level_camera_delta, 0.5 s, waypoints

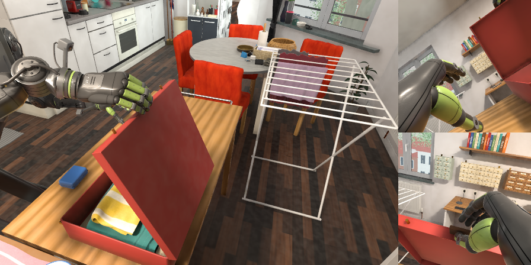R -131 284 519, 60 71 38, 80 -51 -31, 20, tips 15 30 124, 21 65 126, 4 65 126, -12 65 122, -28 67 109. L -305 573 896, 78 48 -40, -42 88 22, 91, tips 15 6 124, 21 -100 126, 4 -99 126, -12 -100 122, -28 -99 105. Base. Camera 724, 2 59 81, 100 -3 0

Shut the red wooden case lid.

R534499544500493500499t500500500i500500500m500500500r500500500l500500500 L500500500500500500499t500500500i500500500m500500499r500500500l500500500 B484505465
